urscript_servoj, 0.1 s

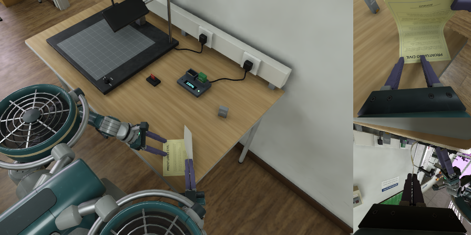R joints 9 52 -14 125 98 -16 -47, 405 -103 88, 66 74 11, -73 67 -13, 2. L joints 81 43 -73 120 -116 65 36, 408 32 15, 52 -48 -71, -68 -73 0, 45. Torso joints 251. Camera 147 -334 864, 38 42 -83, 71 -70 -3
servoj([0.1610, 0.9064, -0.2423, 2.1800, 1.7186, -0.2856, -0.8163]) # right
rq_move(250) # right
servoj([1.4067, 0.7476, -1.2658, 2.0883, -2.0177, 1.1393, 0.6210]) # left
rq_move(112) # left
set_torso([0.251])

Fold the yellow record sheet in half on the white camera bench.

servoj([0.1618, 0.9293, -0.2634, 2.2260, 1.6275, -0.2833, -0.8837]) # right
rq_move(254) # right
servoj([1.4061, 0.7433, -1.2697, 2.0880, -2.0229, 1.1443, 0.6264]) # left
